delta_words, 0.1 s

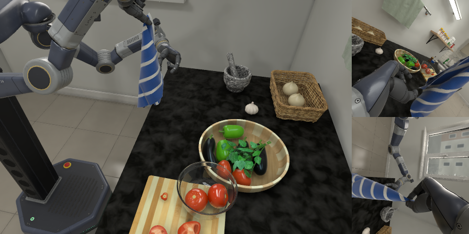R -89 310 772, 60 75 30, -53 9 85, 0, tips 14 40 125, 17 51 126, 6 45 63, -10 43 56, -22 42 51. L -36 549 876, -28 31 -91, -96 0 29, 22, tips 15 -21 124, 15 -73 126, 6 -43 74, -10 -40 66, -21 -39 59. Camera 734, 0 68 73, 100 -1 0

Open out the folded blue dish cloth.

R right 0 open 1t503520492i504481492m500500500r500500500l501499500 L left 1 down 1 near 3 tipnear 1 cw 1 close 1t500499500i500500500m500500500r500500500l500500500
